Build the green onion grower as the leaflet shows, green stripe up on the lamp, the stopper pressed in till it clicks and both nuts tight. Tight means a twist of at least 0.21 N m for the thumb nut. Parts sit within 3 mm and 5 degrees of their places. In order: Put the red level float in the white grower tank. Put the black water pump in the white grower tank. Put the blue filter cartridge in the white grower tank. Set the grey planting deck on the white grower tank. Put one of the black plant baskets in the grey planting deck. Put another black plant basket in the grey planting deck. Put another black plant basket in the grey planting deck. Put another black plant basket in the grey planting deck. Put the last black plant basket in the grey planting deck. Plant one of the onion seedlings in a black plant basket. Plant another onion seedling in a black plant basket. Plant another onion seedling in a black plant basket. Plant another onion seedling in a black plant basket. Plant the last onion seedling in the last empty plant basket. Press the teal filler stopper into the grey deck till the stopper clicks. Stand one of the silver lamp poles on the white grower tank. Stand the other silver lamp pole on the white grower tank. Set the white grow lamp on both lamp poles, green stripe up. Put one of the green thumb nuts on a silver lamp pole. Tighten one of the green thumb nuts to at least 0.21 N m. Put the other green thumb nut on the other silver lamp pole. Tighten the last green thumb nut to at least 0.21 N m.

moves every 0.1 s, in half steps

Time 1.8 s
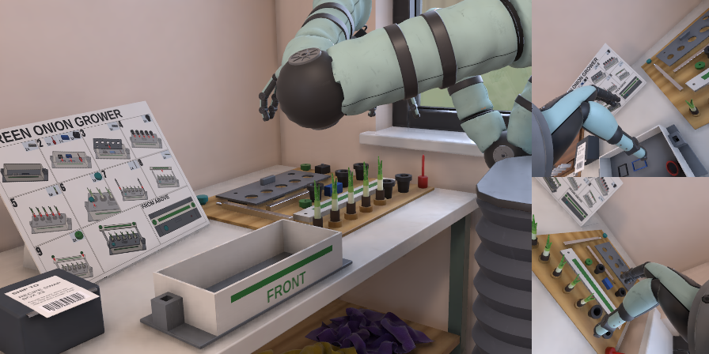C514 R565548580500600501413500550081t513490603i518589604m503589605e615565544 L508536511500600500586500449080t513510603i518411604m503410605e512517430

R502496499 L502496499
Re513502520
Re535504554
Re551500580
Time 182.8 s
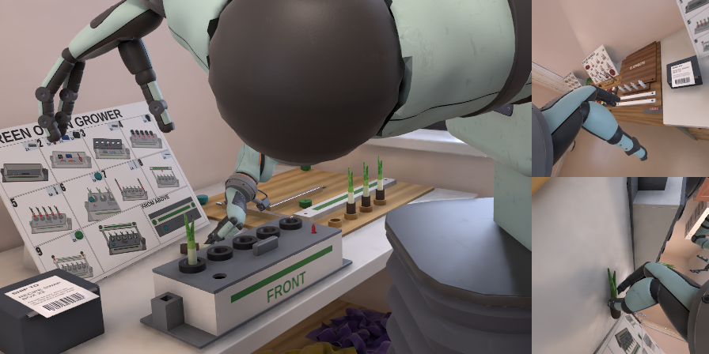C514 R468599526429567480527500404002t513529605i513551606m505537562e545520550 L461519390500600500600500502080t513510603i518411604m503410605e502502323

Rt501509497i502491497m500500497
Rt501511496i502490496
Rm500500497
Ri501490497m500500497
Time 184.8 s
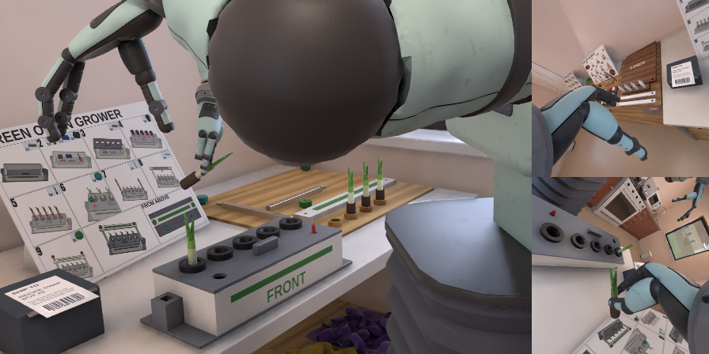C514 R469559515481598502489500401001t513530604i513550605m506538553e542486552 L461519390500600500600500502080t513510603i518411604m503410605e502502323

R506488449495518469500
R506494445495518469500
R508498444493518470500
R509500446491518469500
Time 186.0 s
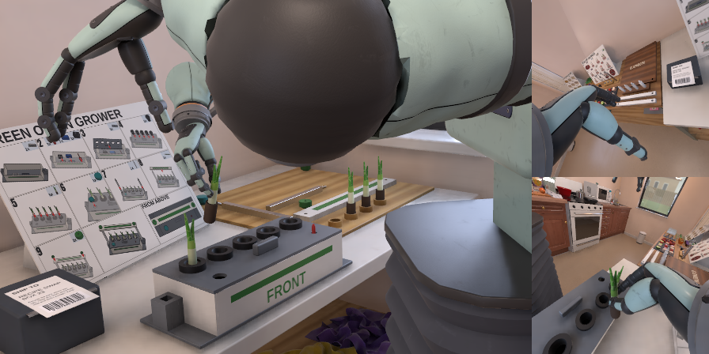C514 R475559480544586473448499414001t513530604i513550605m506538553e525494545 L461519390500600500600500502080t513510603i518411604m503410605e502502323

R509508452484518474500
R508514459483516477500
R505518467485514480500
R504516481490512487500
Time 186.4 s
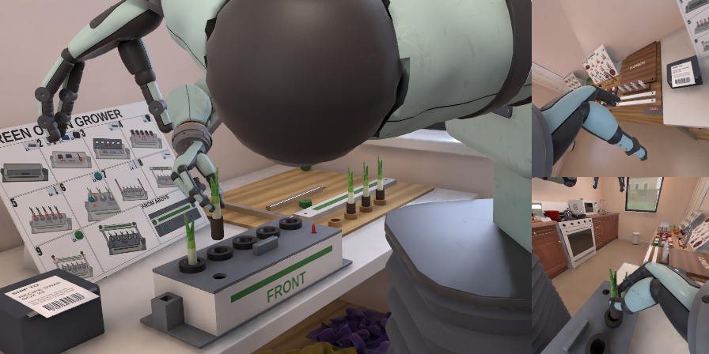C514 R476563471553573458439500421001t513530604i513550605m506538553e522500543 L461519390500600500600500502080t513510603i518411604m503410605e502502323

R505514491492508492500
R505508496
hold
hold
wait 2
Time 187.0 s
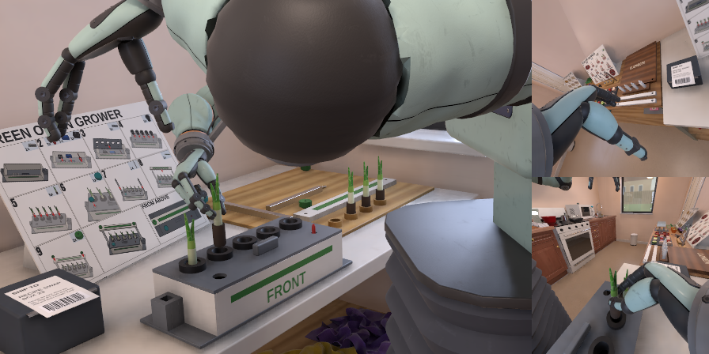C514 R476564470554571455437499423001t513530604i513550605m506538553e522503542 L461519390500600500600500502080t513510603i518411604m503410605e502502323

R503500501502500504500
R504506500502500505500
R504516500502500504500
R502526499
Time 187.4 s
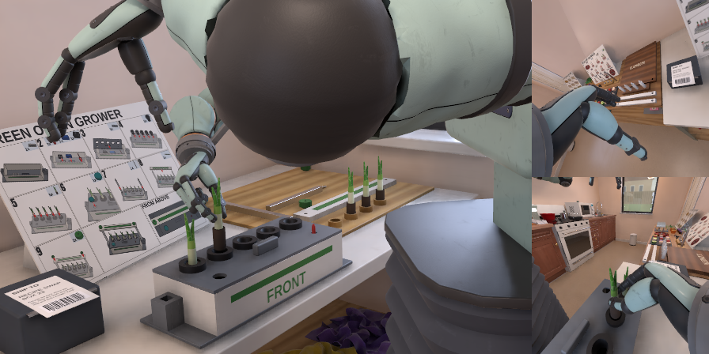C514 R476567471552573456437498423001t513530604i513550605m506538553e522504543 L461519390500600500600500502080t513510603i518411604m503410605e502502323

R502530499
R504530498
R504524498
R503516497t500507498i501492497
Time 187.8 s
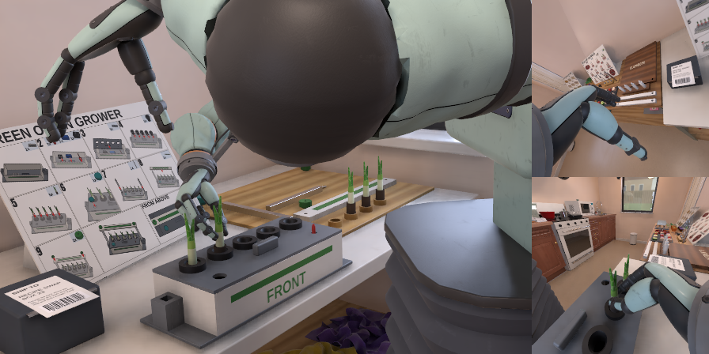C514 R476574471552573456437498423001t513530604i513550605m506538553e521508541 L461519390500600500600500502080t513510603i518411604m503410605e502502323

R503508497t500502499i500497499
Rt500499500i500501500
Rt500499500
Rt501499500i500502500
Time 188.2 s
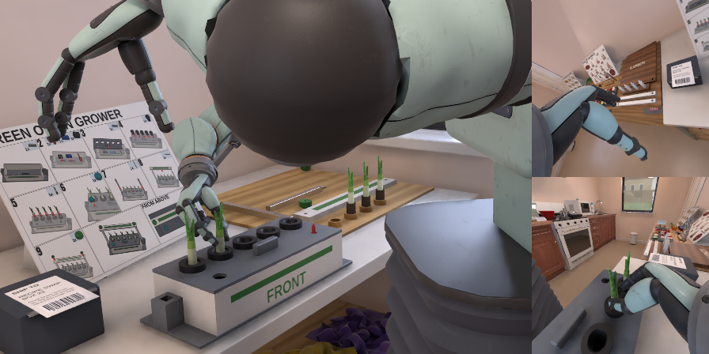C514 R476575471552573456437498423004t513528604i513551605m506538553e521509541 L461519390500600500600500502080t513510603i518411604m503410605e502502323

Rt501498500i500502500
Rt500494500i499506500m500500501
Rt500494500i500505500m500501503
Rm500500504
